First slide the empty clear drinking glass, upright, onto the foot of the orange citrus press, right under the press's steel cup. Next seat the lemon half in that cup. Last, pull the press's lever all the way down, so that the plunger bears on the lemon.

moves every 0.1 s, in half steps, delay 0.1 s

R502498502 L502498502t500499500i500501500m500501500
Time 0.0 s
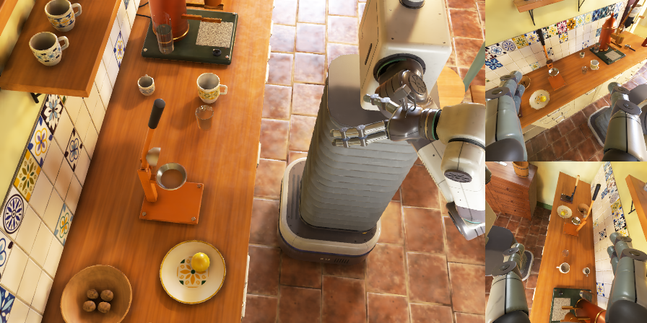C559 R520696545478563426406466499126t500425646i512574647m488574647e571728643 L562708403426549545558515580126t500575645i512426647m488426647e643765374

L494508510498502502500t500494500i500506500m500506500
L479524519494506504500t500488500i500512500m500512500
L459542532488512506500t500489500i500511500m500511500
L444558542484516507500t500491500i500511500m500511500
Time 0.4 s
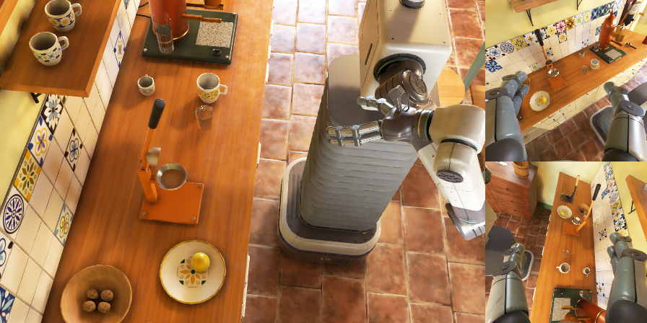C559 R520696545478564426406466499126t500425646i512574647m488574647e571728643 L559711405426549546561518578113t500566646i512435647m488435647e643766374

L438568550482516509500t500493500i500510500m500510500
L436570549482516509500t500494500i500504500m500504500
L438570550482518509500t500494500i500504500m500504500
L438572552484518507500t500501500i500504500m500504500
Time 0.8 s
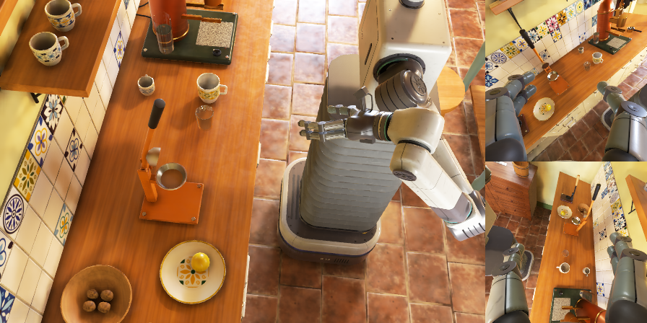C559 R520696545478564426406466499126t500425646i512574647m488574647e571728643 L545726415429551549568531566095t500557646i512445647m488445647e642771375

L440574552486516507500t500490501i500513500m500513500
L442572550488512508500t500499500i500501500m500501500
L442576552490512506500t500493500i500503500m500503500e488500494
L444576552492512504500t500503499i500494500m500494500e482496489
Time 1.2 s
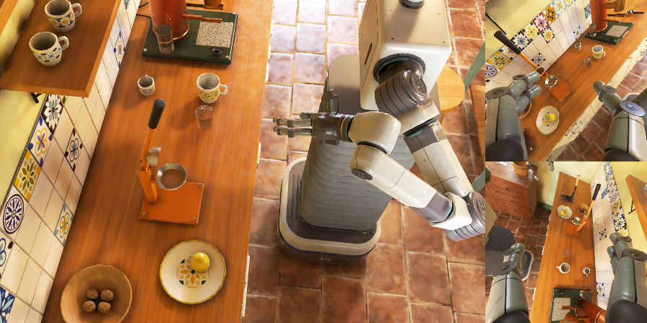C559 R520696545478564426406466499126t500425646i512574647m488574647e571728643 L532742426432552551573541555083t500552647i512451647m488451647e641772375

L446576554494510504500e481490487
L448576552496508504500e477484487
L450578554498508502500e471480483
L452580554500506502500e463476482
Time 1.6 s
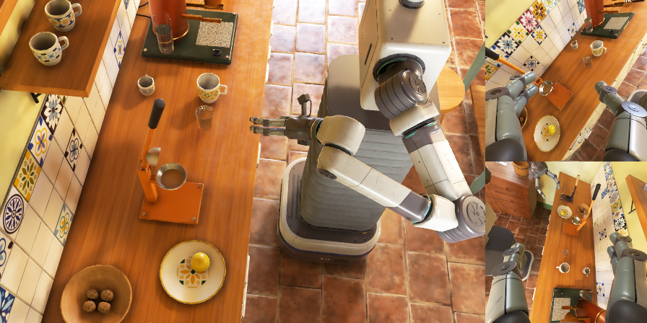C559 R520696545478564426406466499126t500425646i512574647m488574647e571728643 L520759437435553554576545547090t500554646i512447647m488447647e636770372

L454580554502504502500e459474480
L454578552504504500500e447472478
L456582554506502498500e439470478
L458582554508500498500e431466479
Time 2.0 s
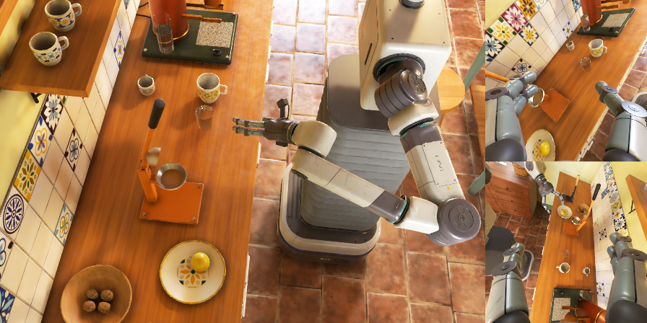C559 R520696545478564426406466499126t500425646i512574647m488574647e571728643 L511774447437552557577545545090t500554646i512447647m488447647e627764368

L460582554512500496500
L462582555512498496500e409450482
L464582555514496495500e394440488
L466586557518496493500e380448499
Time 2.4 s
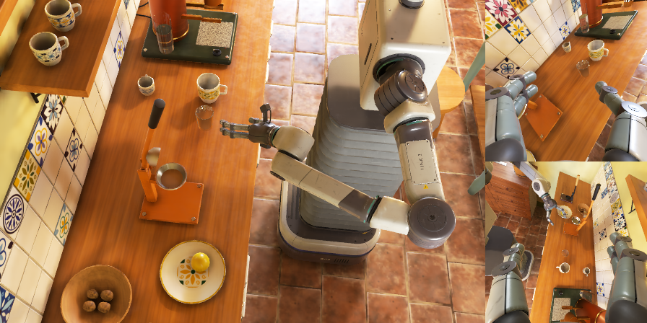C559 R520696545478564426406466499126t500425646i512574647m488574647e571728643 L501794460438548562578539548090t500554646i512447647m488447647e611756364

L470576551518496495500
L478556539514496497500
L483544531512494496500e435500515
L485542527512496494500
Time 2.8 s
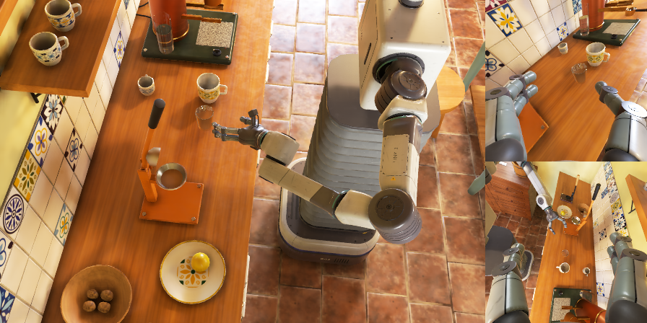C559 R520696545478564426406466499126t500425646i512574647m488574647e571727643 L495809470438544565579530554090t500554646i512447647m488447647e589749365

L483556535516496493500
L476570547522494493500e417534533
L476582557526492489500
L476592561529488487500
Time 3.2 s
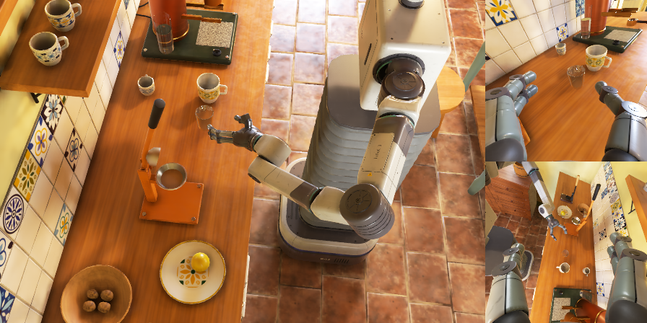C559 R520696545478564426406466499126t500425646i512574647m488574647e571728643 L491821478438538568578518561090t500554646i512447647m488447647e574751369

L480576551524490489500
L487556535518492491500
L495532522512494494500
L500512510
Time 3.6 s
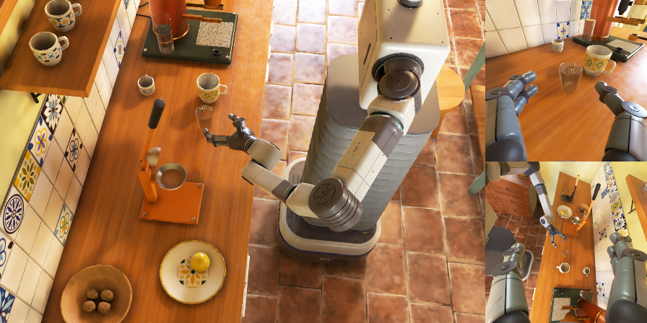C559 R520696545478564426406466499126t500425646i512574647m488574647e571727643 L487835488437532570575502566090t500554646i512447647m488447647e560762379

hold
hold
hold
hold
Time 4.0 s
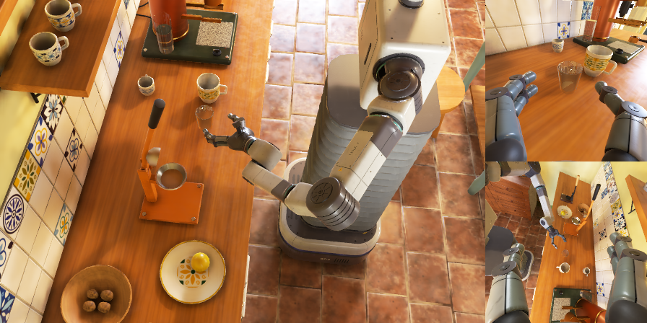C559 R520696545478564426406466499126t500425646i512574647m488574647e571727643 L487837489436531570574500567090t500554646i512447647m488447647e558764380

L502496500
L502494500
hold
hold
